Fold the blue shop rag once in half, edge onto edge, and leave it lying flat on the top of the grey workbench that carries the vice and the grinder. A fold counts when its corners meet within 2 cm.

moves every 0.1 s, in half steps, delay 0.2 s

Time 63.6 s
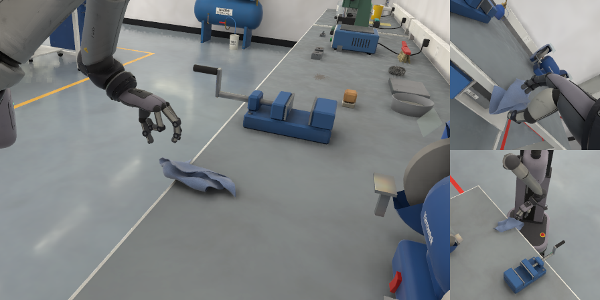C527 R476582423527596488589470464050t512508605i520570605m505570605r491534556e462494388

R571426409514490540500
R577438404514490540500
R577450402514490538500
R573462406512490534500
R562474416509492525500
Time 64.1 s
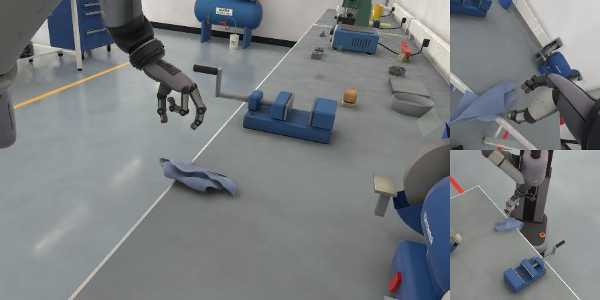C527 R485568410505600497595494468050t513508605i520570605m505570605r491534556e466491348

R550482429
R536490448
R520494468
hold
hold
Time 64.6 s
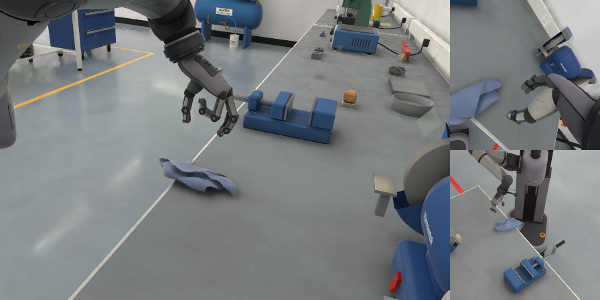C527 R498561393486599505595515474050t513508605i520570605m505570605r491534556e465502324

R500500500
hold
hold
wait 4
R492502503506516503500t500508500i500492500m500492500
R486504502511532505500t500504500i500498500m500498500
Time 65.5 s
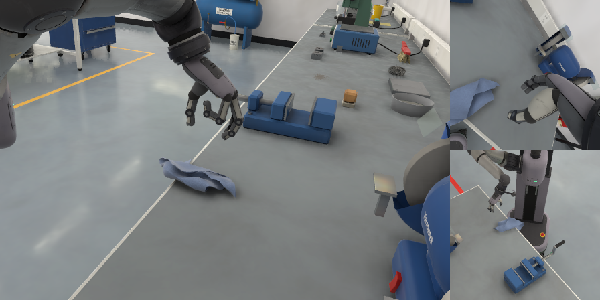C527 R499561391486599504595515474050t513508605i520570605m505570605r491534556e465504322

R475510503519554508500t501518497i500492499m500492498r500500498
R467516504523570509500t500504500i500495500m500495500r500500499
R459522507529584511500t500503500
R453528509533592512500t500500501i500496501m500497501r500500501
R448536512535600514500t501510498i500496499m500496499r500500501
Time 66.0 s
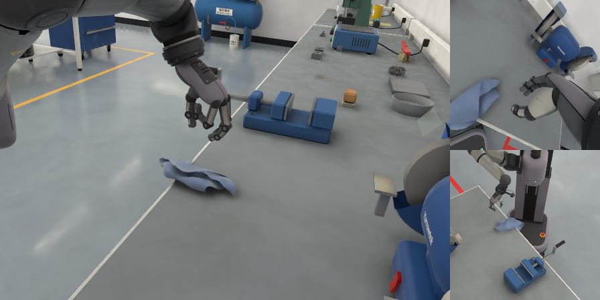C527 R496563392485597518584522451030t513519604i520562605m505562605r492534555e465503322

R448542514537604514500t502525492i499488497m499488496r500501498
R448548516537606514500t500505499i500496499m500497499r500501500
R452550519537608514500t499491502i500503501m500502501r500500501
R456552519537606514500i501506502
R462554518537604514500
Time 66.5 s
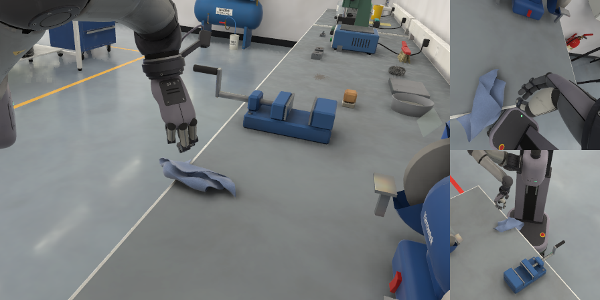C527 R487570395499588547535544417009t514532601i519553604m505554603r491534554e465503323

R468554517535596514500m500501501
R474550515531588513500
R482546514527574511500e514518500
R489538513521562508500e514518502
R495532509513542506500e514514504
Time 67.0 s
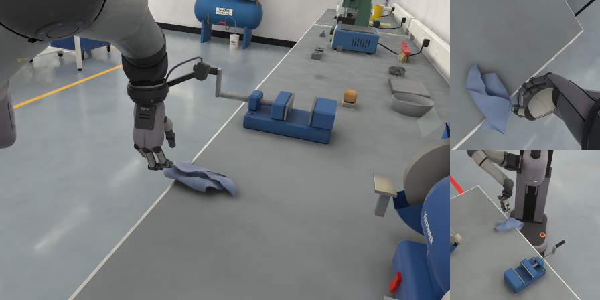C527 R481580398527577558477563426026t513520604i520559605m505558605r492534556e467505324

R497524506e509508505
hold
R500506504502502500500
hold
R500500502
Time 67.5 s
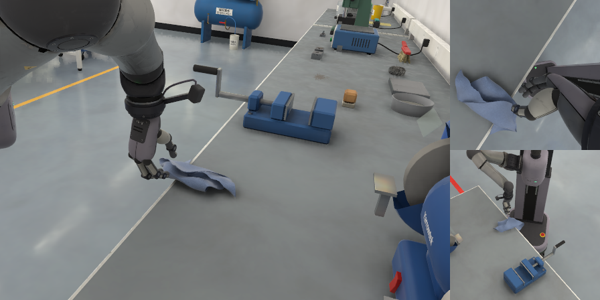C527 R481586400538574556459568438026t513520604i520559605m505558605r492534556e470507325

hold
hold
R505506513
R509512523
R517518532
R518518536
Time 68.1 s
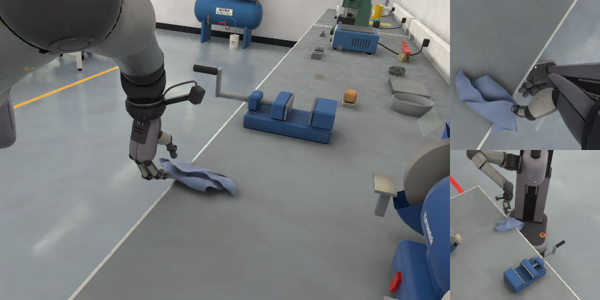C527 R481586400538573557460568439026t513520604i520559605m505558605r492534556e470507325

R516514534
R513510530
R508506521
hold
hold
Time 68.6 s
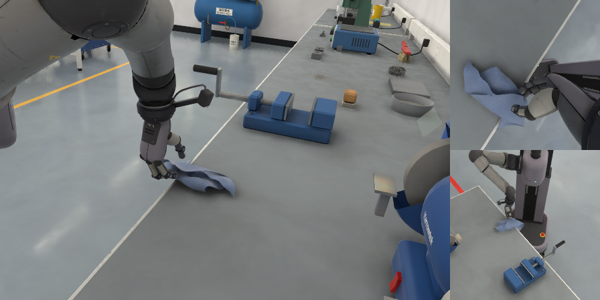C527 R485589406538574556459568439026t513520604i520559605m505558605r492534556e474506333

hold
hold
hold
hold
Rt500501500i500498500m500498500
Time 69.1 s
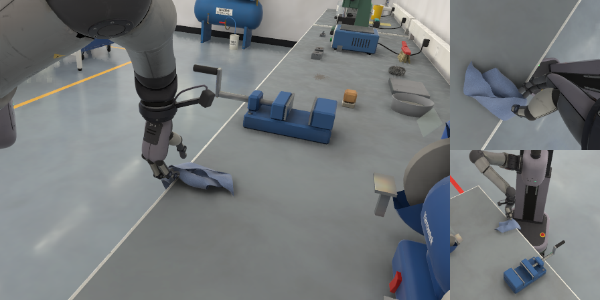C527 R485589407538573557460568439026t513520604i520559605m505558605r492534556e474506335

Rt500505500i500494500m500495500
Rm500495500
Rt500504500i500494500m500495500
Rt500503500i500494500m500494500
Rt500503500i500494500m500494500
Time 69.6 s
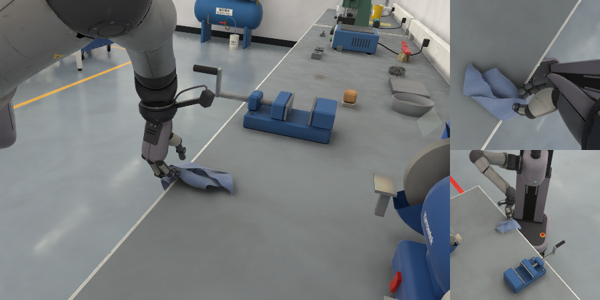C527 R485590407538573557460568439017t513524604i520553606m505554605r492534556e474506335

Rt500504501i500494500m500494500
Rt500504500i500494499m500494499
Rt500505500i500493499m500494499
Rt500506500m500495500
Rt500505500
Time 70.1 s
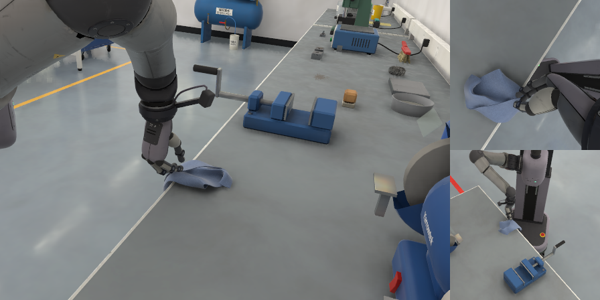C527 R485590407538573557460568439003t513529605i520544605m505545605r492534556e474506335

Rt500505500i499500500m500499500
Rt500505499i499499500m500498499r500500499
Rt500507497i499498499m500498498r500500498
Rt500504498i499498499m500499499
Rm500499499r500500498
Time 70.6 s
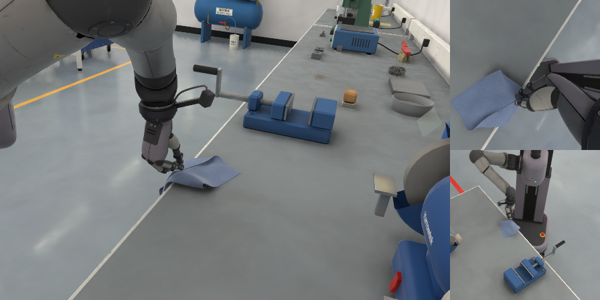C527 R485590407538573557460568439000t513534605i520542606m505541605r492534555e474506335

Rt500504498i499498499m500498499r500500498
R500498502t500505499
R500496500r500501498
R500494500
hold
R500488500494498503500
R502478498487494507500
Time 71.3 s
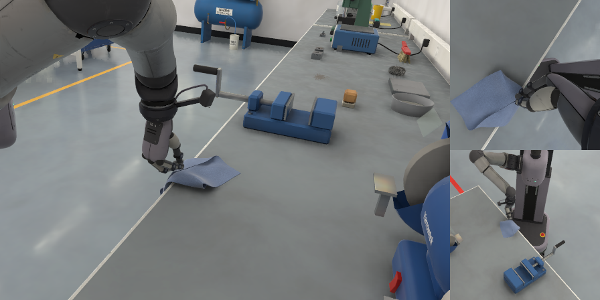C527 R485589407538573557459568439000t513535605i520542605m506542605r491535551e474506334

R510462497481488512500
R517446496474482515500
R525434493470476517500
R531426493466474518500
R533430494466474516500
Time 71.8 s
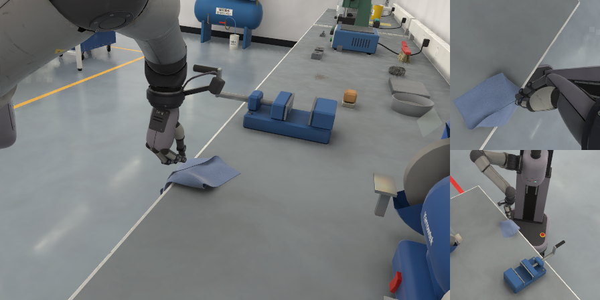C527 R487584406530581551460559430000t513535605i520542605m506542605r492535551e474505335

R530440497468478515500
R522458498475484511500
hold
R504488500
hold
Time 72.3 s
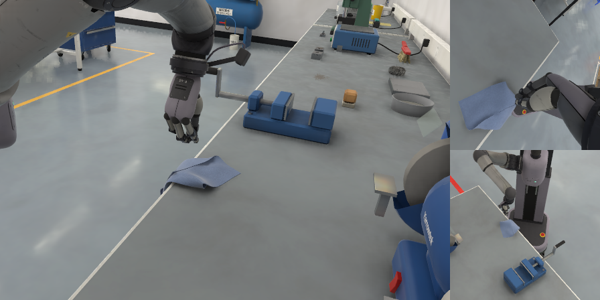C527 R492573404514592536467539414000t513535605i520542605m506542605r492535551e474501342

hold
hold
R509510513492498503500
R517526526483496506500t500500499i500502500m500502500
R530546540473494509500t500487501i502514502m500515502r500499502
R537560546467494510500t500476500i501522501m500523501r500499504
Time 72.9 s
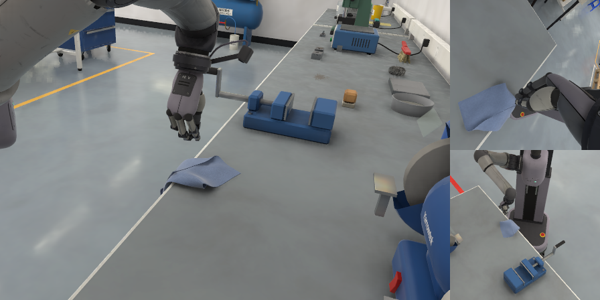C527 R493572404513593534467536413000t513535605i520542605m506542605r492535551e474501344

R537570546464494512500t500475500i501524500m500523500r500499504
R532572540464494512500t500484499i499517499m500516499
R521568532469496511500
R513560524473496509500
R506550515481498506500
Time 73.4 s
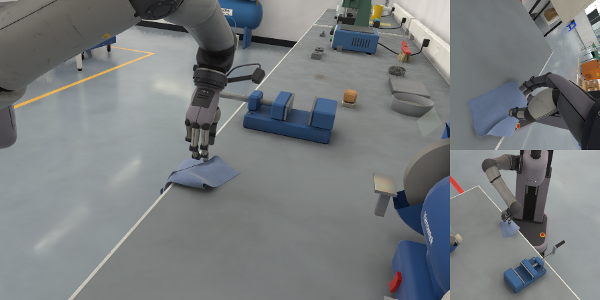C527 R499583411505599514469515406044t513511605i521567606m506567606r492534555e480507365

R503540506
R500526502
hold
hold
hold
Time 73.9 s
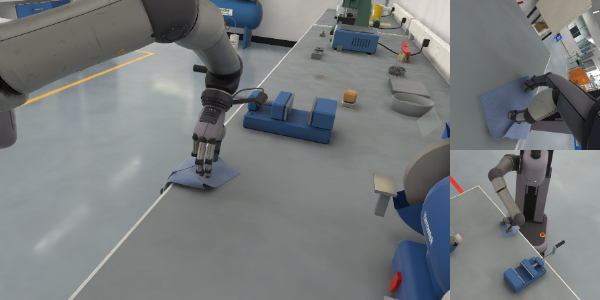C527 R501593414500600502470502405050t512508604i520571606m506571606r492534555e482515376

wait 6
R498500500
R498506500
R498510500
R498512500
R500512500
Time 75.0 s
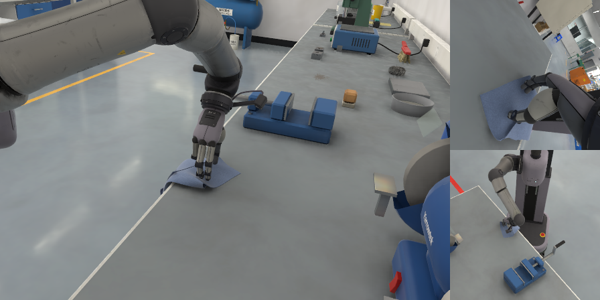C527 R501594414500600502470502405050t512508604i520571606m506571606r492534555e482515376

R500512500
R498512500
R498498500
Rm499500500
hold
